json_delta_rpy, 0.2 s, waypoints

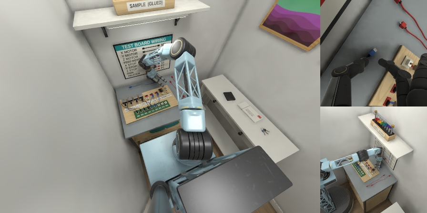R 841 -105 39, -9 -35 -93, -84 -48 26, 26, tips 0 -25 176, 30 124 157, 0 23 178, -30 124 157. Base. Camera 5 178 900, 50 -20 -84, -37 -93 0

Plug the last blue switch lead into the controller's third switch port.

{"arm": {"position": {"x": -0.3, "y": 0.8, "z": -5.9}, "thumb": {"thumb_x": 0.0, "thumb_y": -0.1, "thumb_z": 0.0}, "index": {"index_x": 0.0, "index_y": -0.4, "index_z": 0.3}, "middle": {"middle_x": 0.0, "middle_y": 0.1, "middle_z": -0.1}, "ring": {"ring_x": 0.0, "ring_y": 0.1, "ring_z": 0.0}}, "base": {"forward": 0.1, "left": -0.1, "turn_left": 0.0}}
